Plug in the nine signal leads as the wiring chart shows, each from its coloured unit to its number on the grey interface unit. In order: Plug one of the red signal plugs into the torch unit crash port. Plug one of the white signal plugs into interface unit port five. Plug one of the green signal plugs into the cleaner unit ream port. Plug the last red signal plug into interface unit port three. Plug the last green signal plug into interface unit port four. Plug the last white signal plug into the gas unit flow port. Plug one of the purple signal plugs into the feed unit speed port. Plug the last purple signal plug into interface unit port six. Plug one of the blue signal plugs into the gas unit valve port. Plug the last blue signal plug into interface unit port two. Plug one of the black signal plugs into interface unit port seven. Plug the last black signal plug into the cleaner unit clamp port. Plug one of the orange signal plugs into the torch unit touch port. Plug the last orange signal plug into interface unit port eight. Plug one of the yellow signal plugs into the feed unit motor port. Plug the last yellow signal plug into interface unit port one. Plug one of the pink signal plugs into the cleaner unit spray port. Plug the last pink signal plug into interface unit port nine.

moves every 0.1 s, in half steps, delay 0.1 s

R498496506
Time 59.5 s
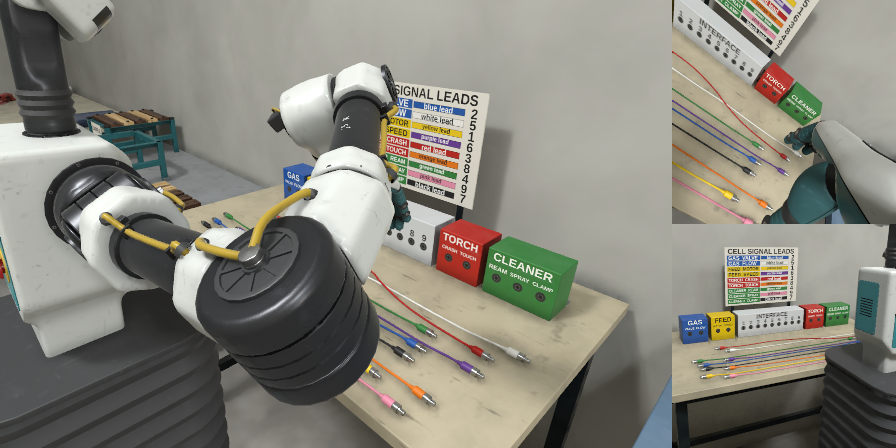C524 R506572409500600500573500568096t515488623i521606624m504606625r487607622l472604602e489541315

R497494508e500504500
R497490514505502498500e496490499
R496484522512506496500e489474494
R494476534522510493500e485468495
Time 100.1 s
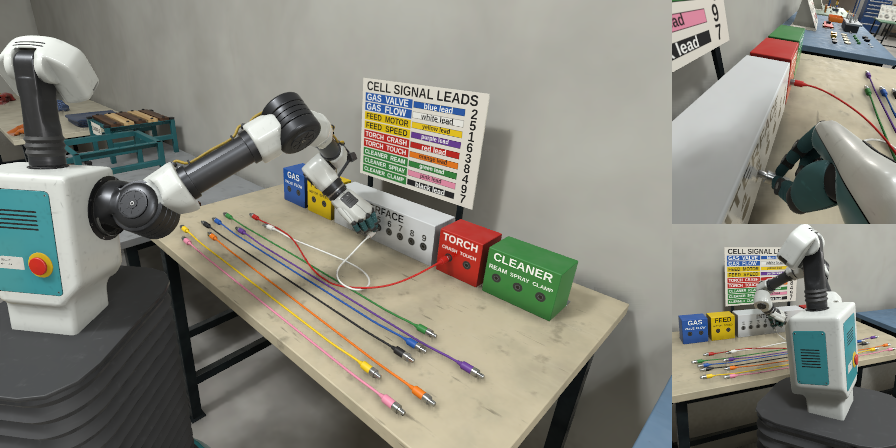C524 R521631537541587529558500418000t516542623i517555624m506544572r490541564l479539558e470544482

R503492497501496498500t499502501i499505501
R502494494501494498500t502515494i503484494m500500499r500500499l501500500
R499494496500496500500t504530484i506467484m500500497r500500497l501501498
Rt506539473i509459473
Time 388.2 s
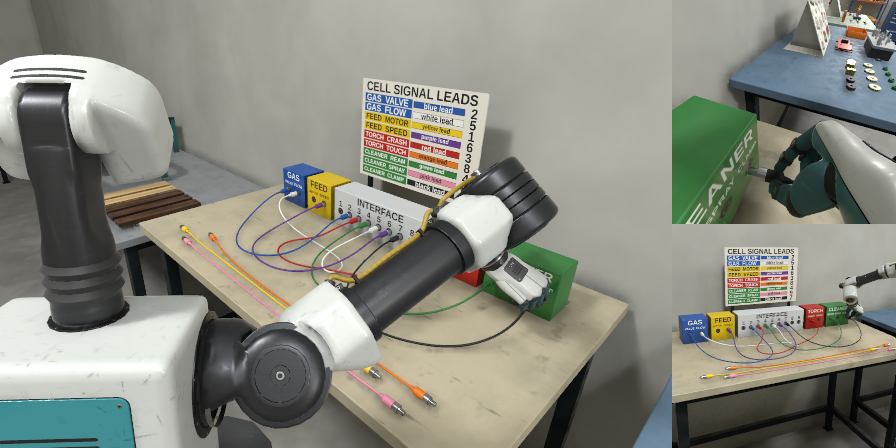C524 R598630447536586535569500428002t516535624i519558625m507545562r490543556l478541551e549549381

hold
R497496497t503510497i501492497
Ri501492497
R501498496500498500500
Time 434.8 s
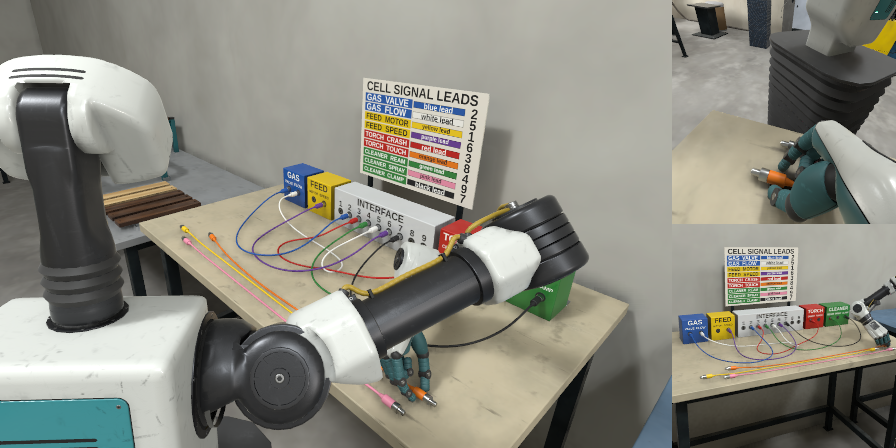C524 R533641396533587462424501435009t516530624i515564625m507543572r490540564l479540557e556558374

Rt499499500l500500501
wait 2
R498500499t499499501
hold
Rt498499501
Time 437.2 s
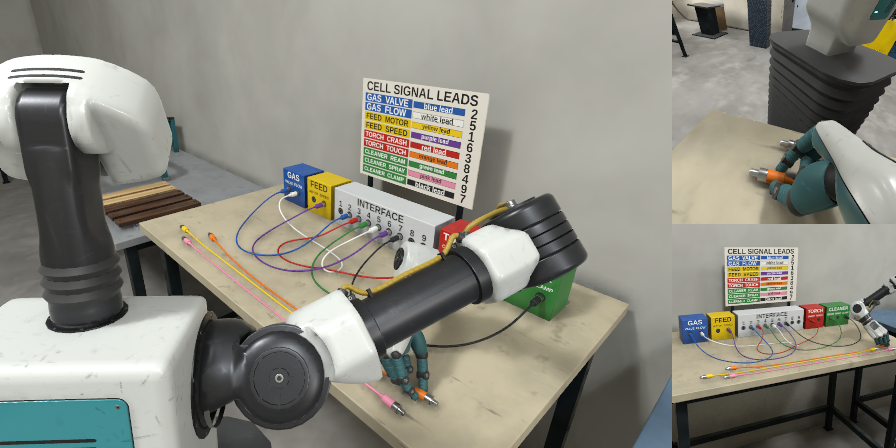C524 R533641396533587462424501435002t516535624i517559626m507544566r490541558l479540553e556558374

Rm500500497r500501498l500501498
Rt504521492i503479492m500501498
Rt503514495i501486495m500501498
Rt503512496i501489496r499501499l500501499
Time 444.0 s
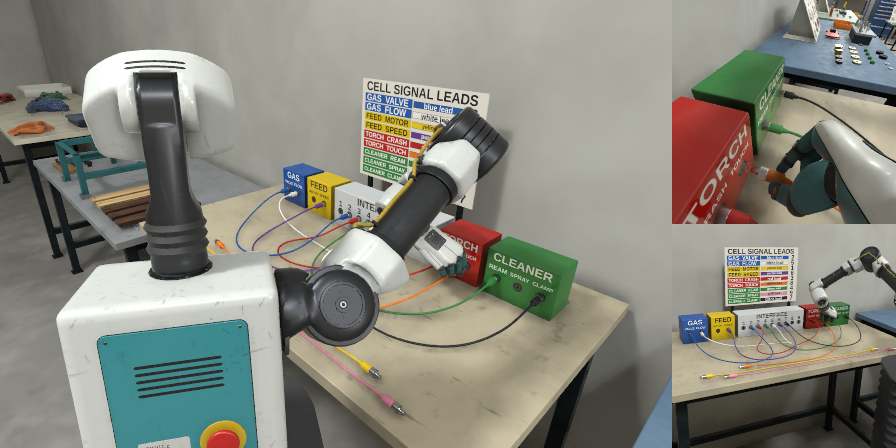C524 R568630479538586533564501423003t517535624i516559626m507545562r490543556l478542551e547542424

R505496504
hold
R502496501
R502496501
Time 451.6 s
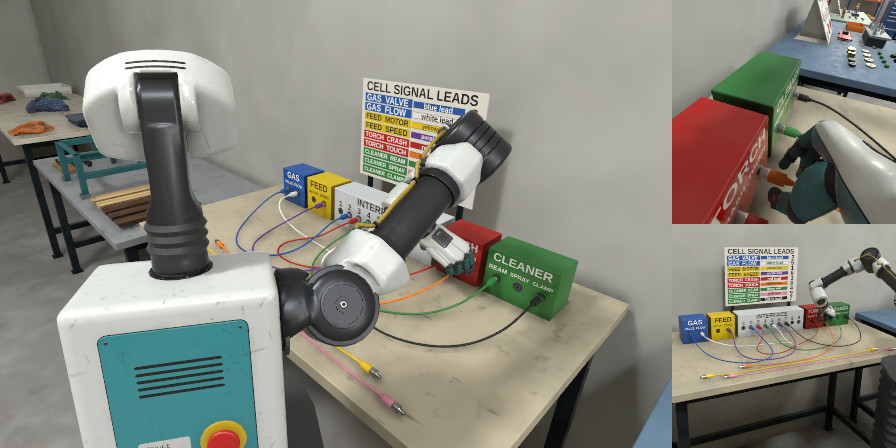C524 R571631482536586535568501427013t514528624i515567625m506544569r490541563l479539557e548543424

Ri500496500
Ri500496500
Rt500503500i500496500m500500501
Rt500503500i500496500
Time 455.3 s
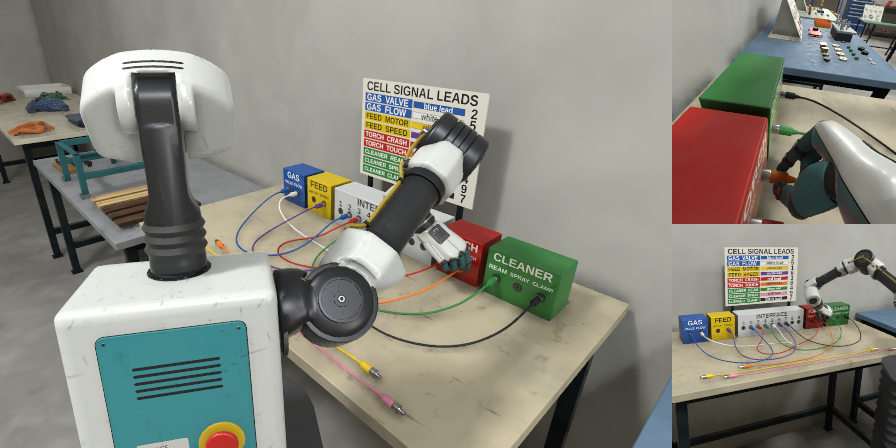C524 R572631484542586527553500416002t512536623i516559625m507545562r490543556l478542551e543545429

hold
hold
R500496500t506516494i503483493
R496494499500500500500t499500500i500499500
Rt500498500i500502500
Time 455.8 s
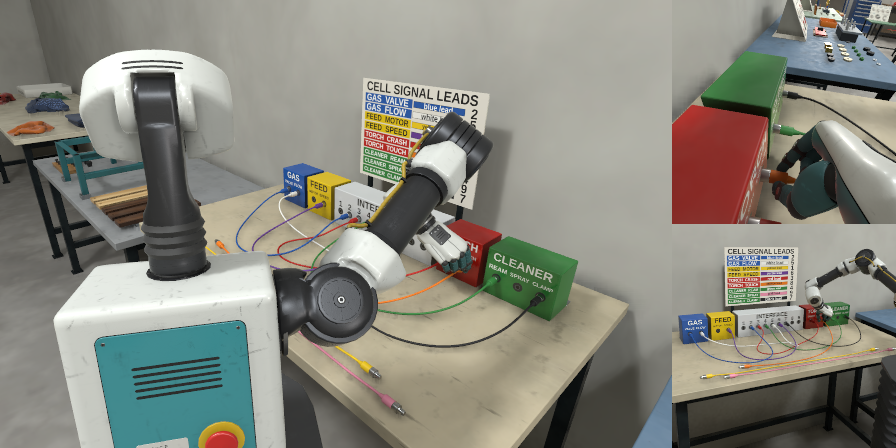C524 R572631483541587528555500417002t512536623i516560625m507545562r490543556l478542551e544544429

R496492499t500496500i500504500
R492476493t502493500i500506499m500500502r500499502l500499501
R488456487500498500500t502493501i499506500m500497504r501496504l501497503
R480444478500492500500t502495501i499503500m500499505r500499505l501498505
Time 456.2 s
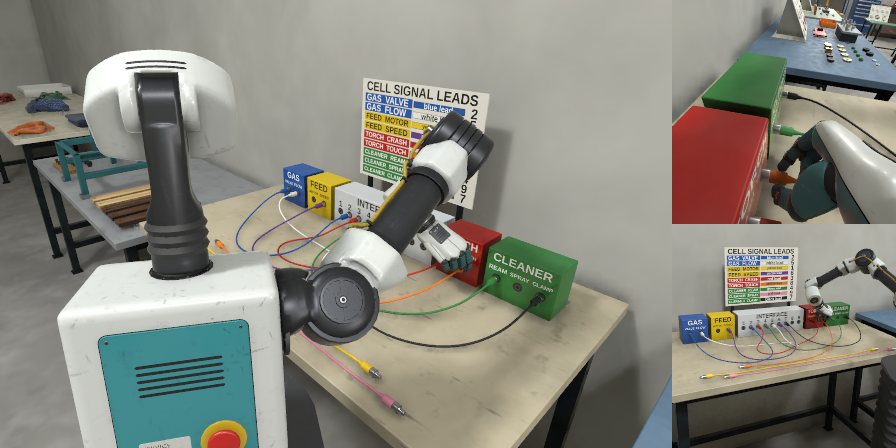C524 R571628483541587528555500417010t513530623i516565625m507545563r490543557l478541551e544542427

R474442471500484500500m500500506r500499503
R469448468501480498500i500499500m500500505r500500506
R469458468503478499500t501500500m500500503l500501503
R480476480m499500502r500499505
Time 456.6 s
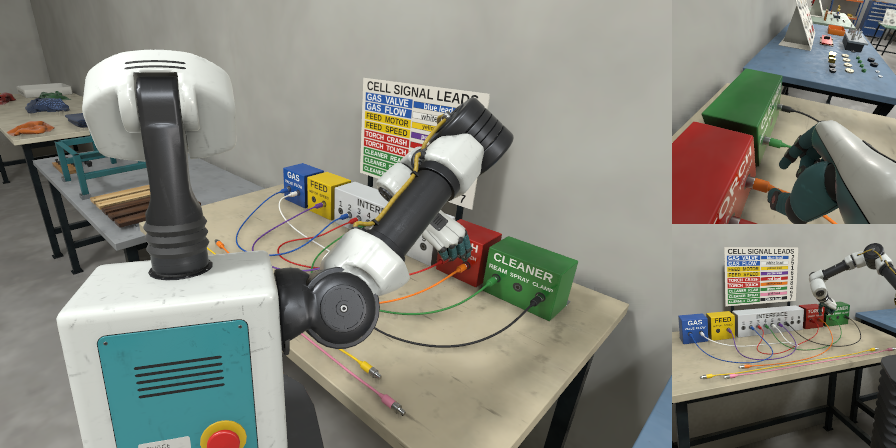C524 R566618478538587533565500424014t514527624i515567625m507544570r490541563l479539556e549536417

R491488490500494500500m499500502r500500502l500500502
Rl500500501
Rm500500502
Rm500500502l500500501
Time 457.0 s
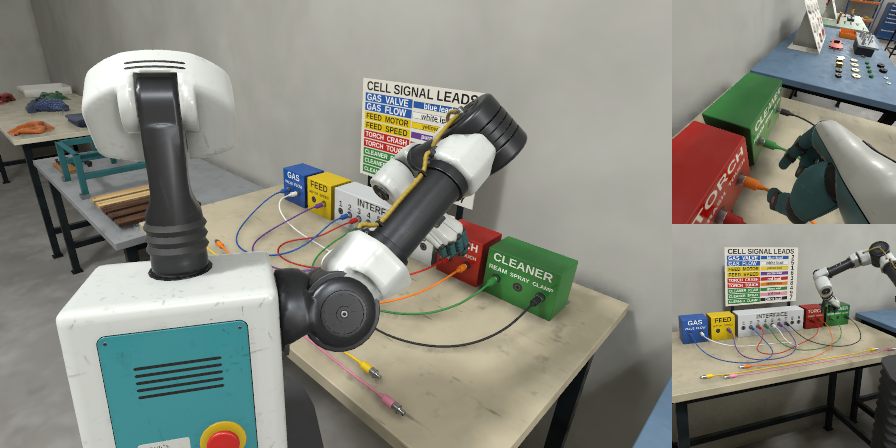C524 R564616477536586535568501427014t515527624i515567625m506543572r490540566l478540558e550536415

Rm500500502 B501503502
B504510508
R496496499l501499501 B508522516
B512534525
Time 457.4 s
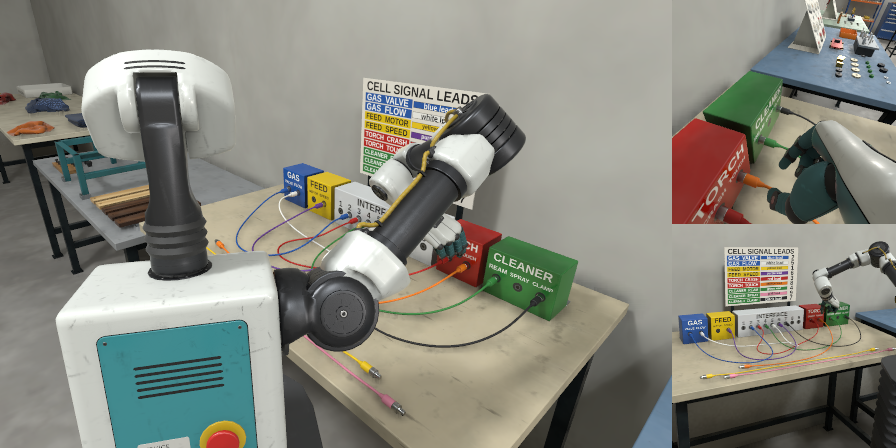C524 R560616478535587535569501428014t515527624i515567625m506543574r490540566l478540559e543535418

B515544532
B517553538
B519559543
B520563546
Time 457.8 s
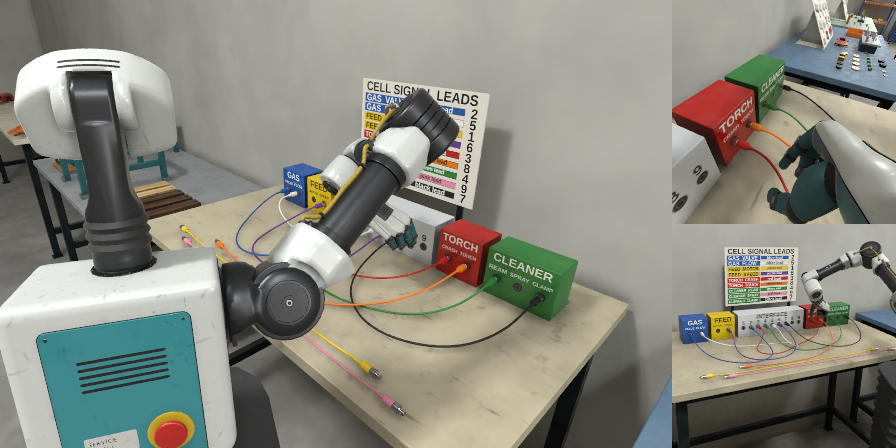C524 R526616490532587538576500435014t515527624i515567625m506543574r490540566l479539560e513535429

B520564547
B520563546
B519559543
B517552538
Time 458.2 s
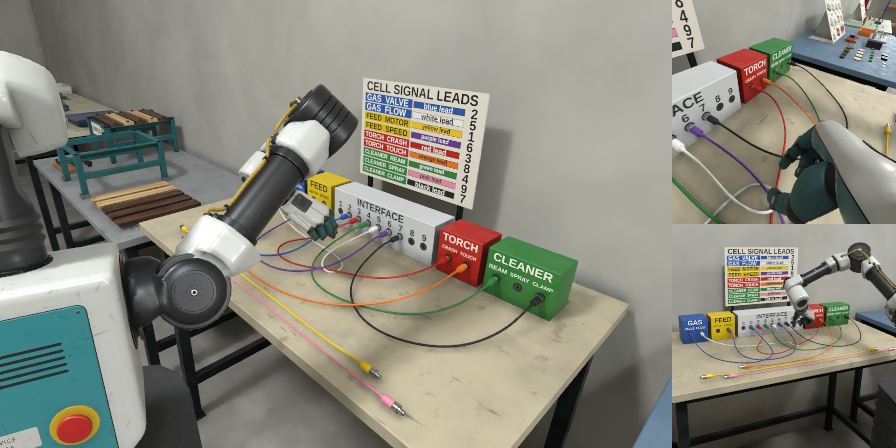C524 R478616499527586542584500446014t515527624i515567625m506543574r490540566l479539560e476536437

B514544532
B511534525
B508523517
B504511509
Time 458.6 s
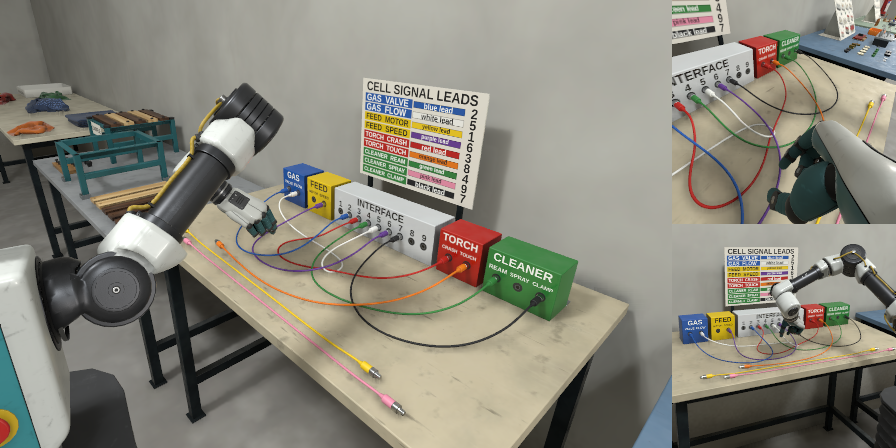C524 R447616502523586545588500453014t515527624i515567625m506543574r490540566l479539560e454536440

hold
hold
hold
hold
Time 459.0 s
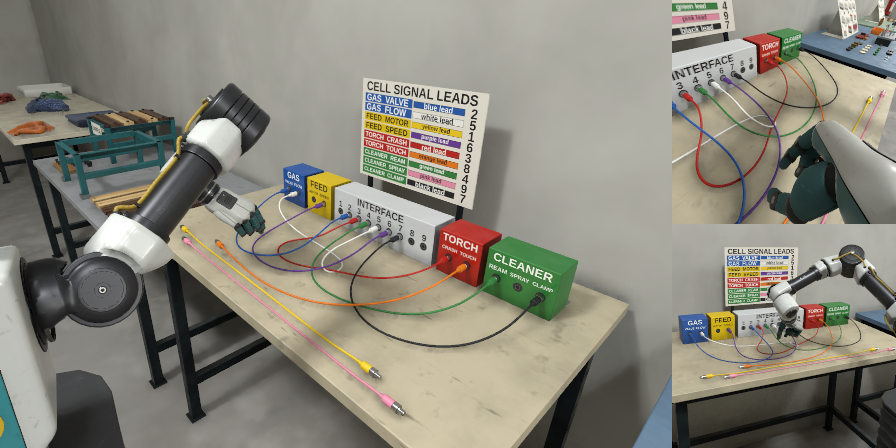C524 R446616503522587545589501454014t515527624i515567625m506543574r490540566l479539560e452536440

hold
hold
hold
hold
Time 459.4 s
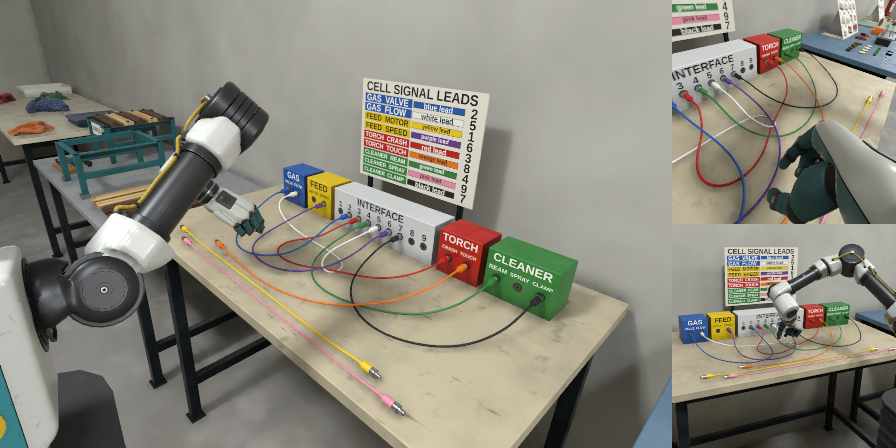C524 R444616502523586545589500454014t515527624i515567625m506543574r490540566l479539560e452536440

hold
hold
R491506514499478504500
R480514531497454508500
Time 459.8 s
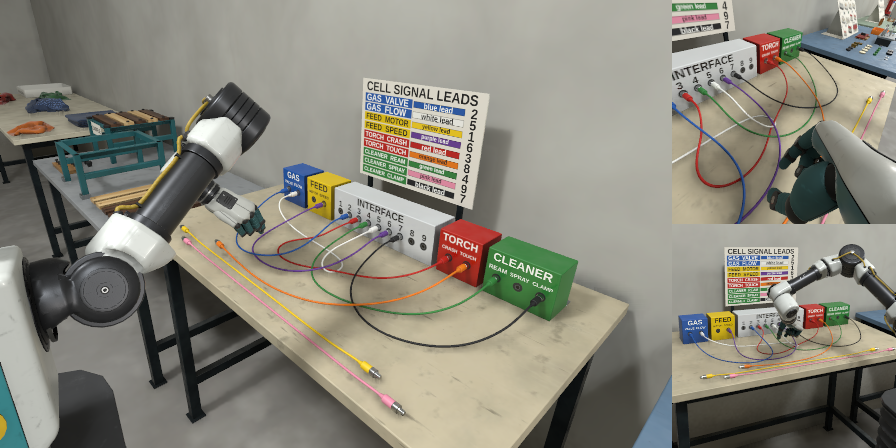C524 R445616503522587545589501455014t515527624i515567625m506543574r490540566l479539560e452536440

R470518540497438508500
R464516540500434506500
R457512537501430504500
R452508534501430503500
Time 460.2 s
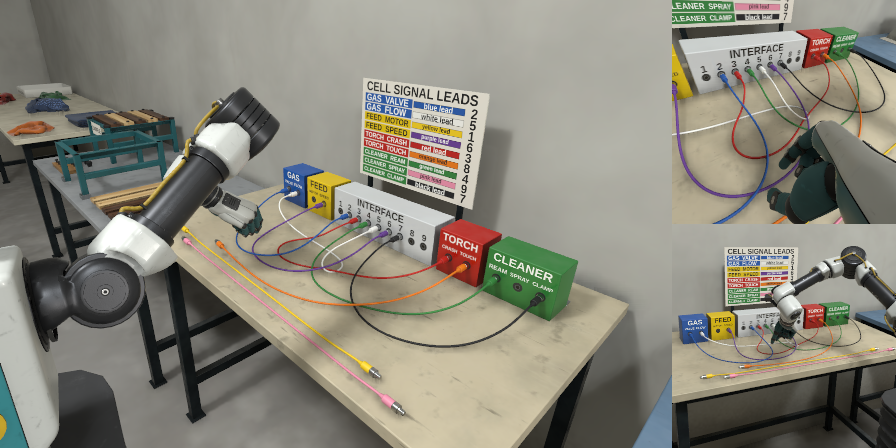C524 R438621512497588547600505497014t515527624i515567625m506543574r490540566l479539560e459539438

R449502530504432499500
R447500528506432496500
R448496521508438495500
R454494515508448495500
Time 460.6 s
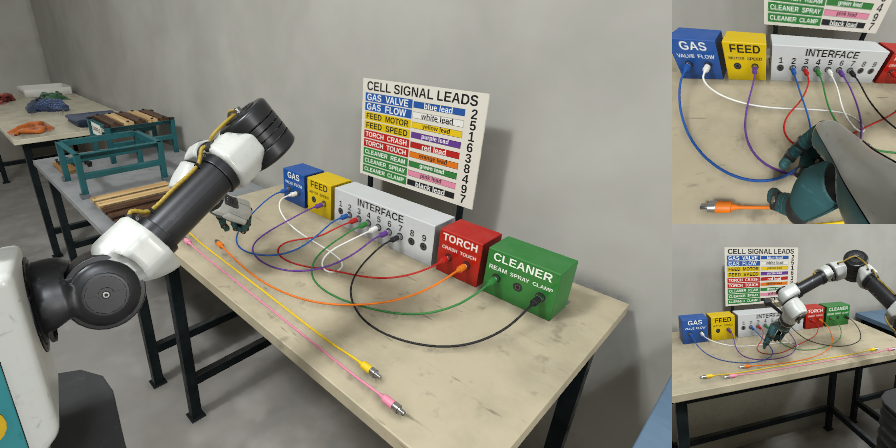C524 R427622518476587543590503543014t515527624i515567625m506543574r490540566l479539560e464543436

R470492506505470498500
hold
R497496497502498501500
hold
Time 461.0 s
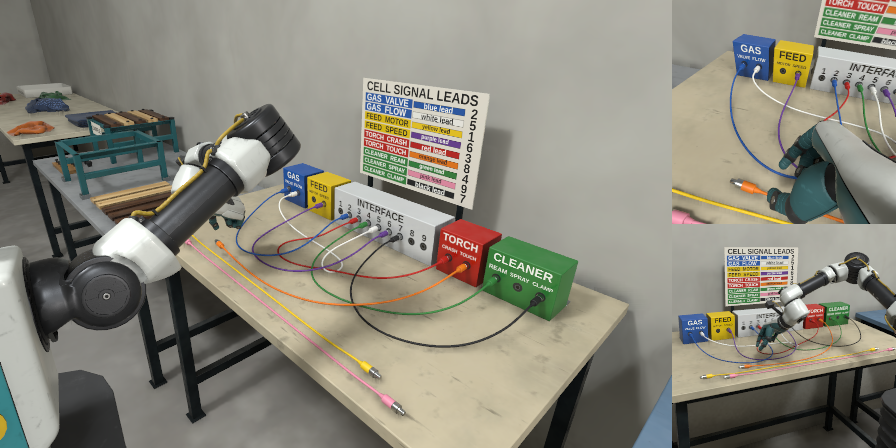C524 R421621520470587540581500559014t515527624i515567625m506543574r490540566l479539560e465544436

hold
hold
R491512514t500502500i500497500
R480532531t501511497i502489497m500501498r500500498l500501498
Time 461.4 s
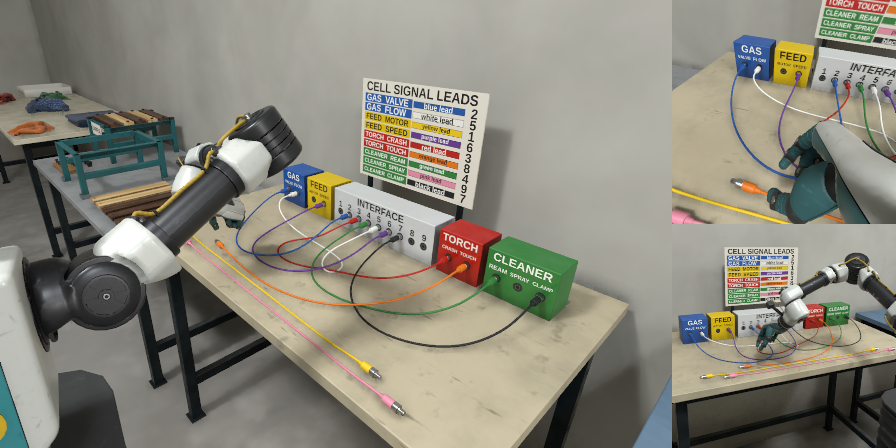C524 R421622520470586541581500559014t515527624i515567625m506543574r490540566l479539560e463543437

R470548540500498500500t501504499i501495499m500501500r499500500l500500499
R470552540t501512497i502489497m500500498r500500498l500500498
R479550529500498500500t500498501i499502501m500500501r500500501l500500501
R491542514t500505499i500495499m500500499r500500498l500500499
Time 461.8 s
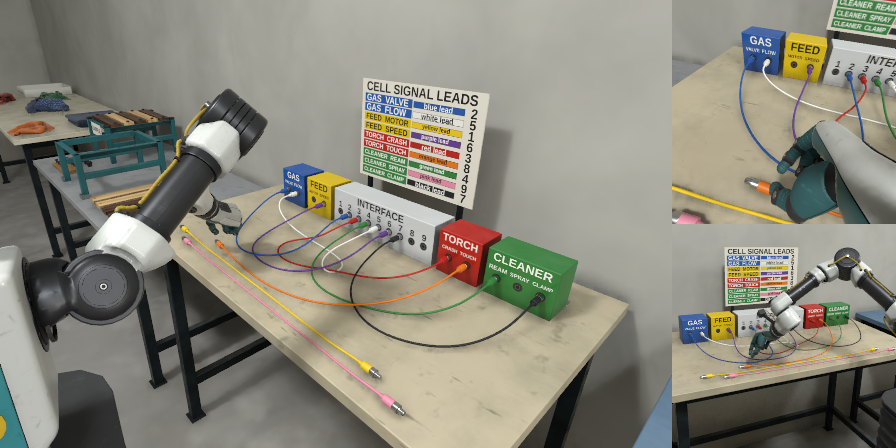C524 R416632528470587540580500560000t516536622i517557623m506544572r490540565l479539558e444539447

R497532501t499492502i498508502m500500502r500500502l500500501
R501524498r500500501
R499520497
R499514497t500497501
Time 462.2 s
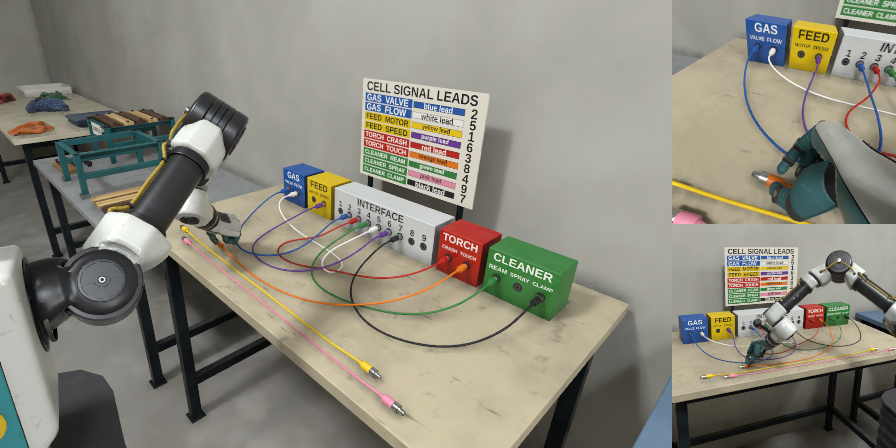C524 R415639530469586540580500560008t515530624i515563625m506544574r490540566l478539559e440541450

R499506497
hold
hold
Rt500506500i501496500
hold
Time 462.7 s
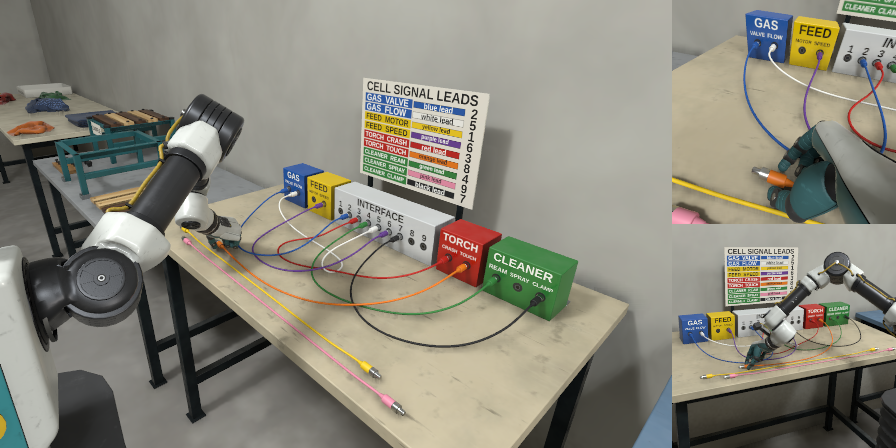C524 R415641530470586540580500560010t515529624i515564625m506544574r490540566l478539559e439542450

Ri500496500
Rt499505500i500496500
Rt499505498i500495498
Rt500514495i502487495m500500497r500500498l501500498
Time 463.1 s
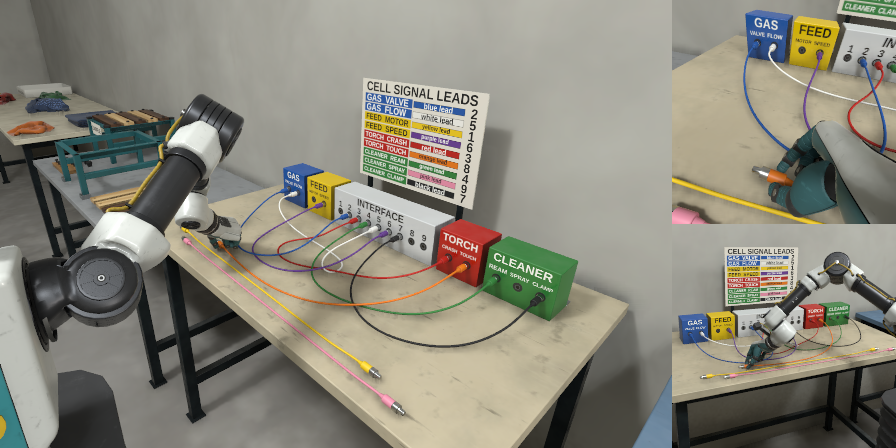C524 R415641530470586540580500560004t516533625i515561626m506544574r490540566l478539559e439542450

Rt502522491i504479491r500500497
Rt501516494i502485494m500500497l501500497
Rt500509497i501491497m500500497r500500497
Rm500500497r500500497l501500497
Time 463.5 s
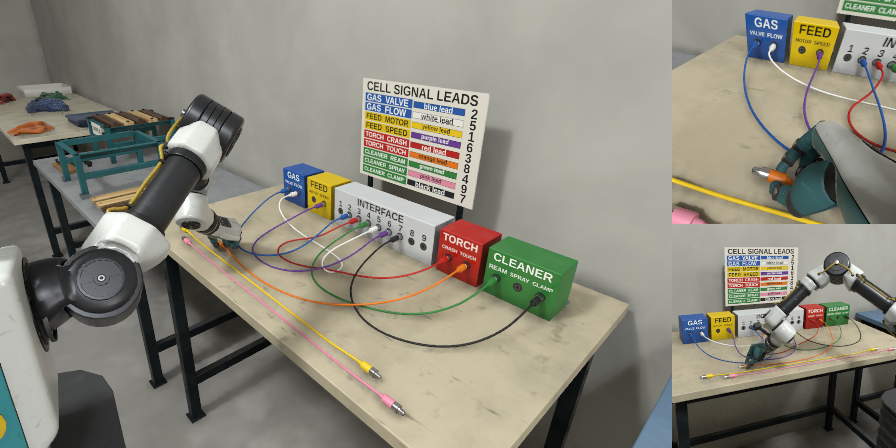C524 R415641530470587540580500560002t515535624i516560625m506544571r490540563l479539557e439542450

Rm500500497
Rt501509497m500500497r500500497l500500498
Rm500500497l500500498
hold
Rm500500497r500501498l500501498
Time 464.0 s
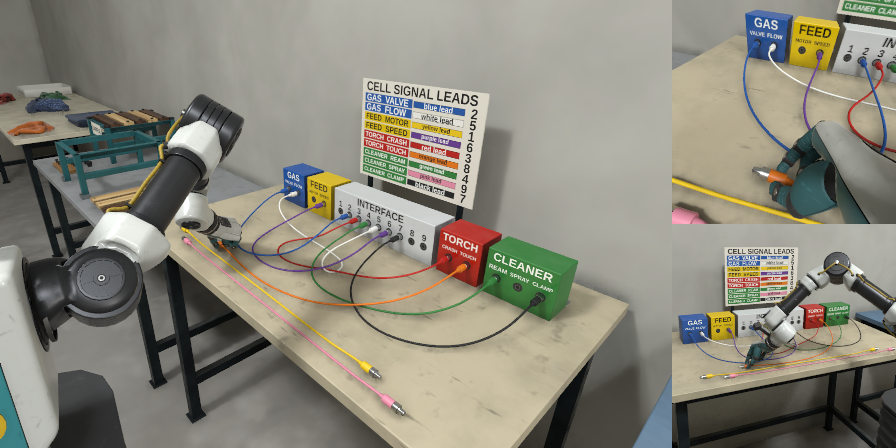C524 R415641530470587540580500560003t515534624i516560625m507544566r490540559l479539553e439542450

R501496496
hold
R499494497m500501498r499501499l500501499
R499494497
hold
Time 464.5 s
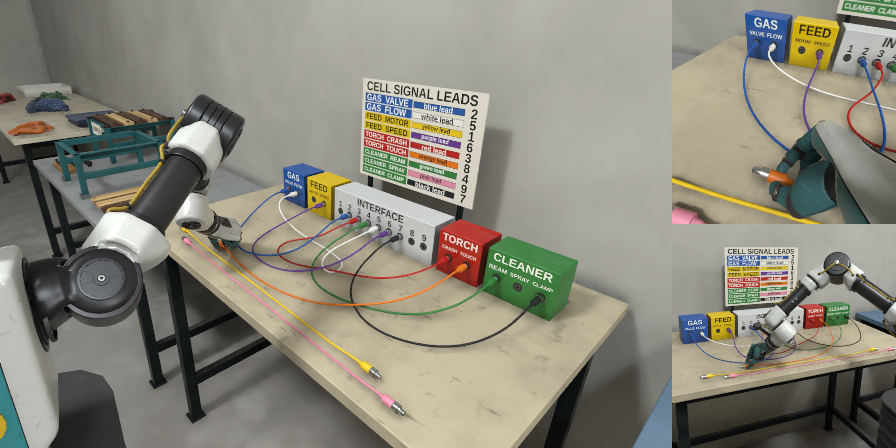C524 R415641530470587540580500560003t515534624i516560625m507545564r490541557l479541552e439542450

Rr500501499l500501499
R499494497
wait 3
Rt500505499i501496499
Rt501500500i500499500
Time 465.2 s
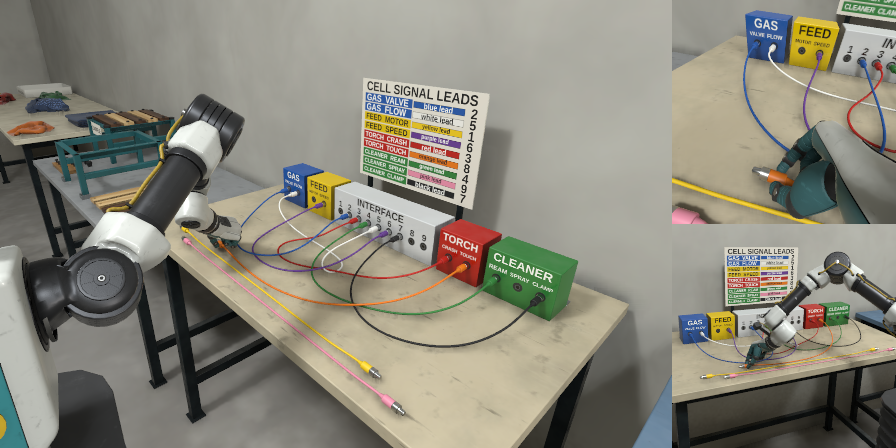C524 R415641530470587540580500560003t515534624i516560625m507545563r490542556l478542551e439542450

Rt500498500i500502500
Rt500498500i500502500
hold
Rt500499500m500500501r500500501
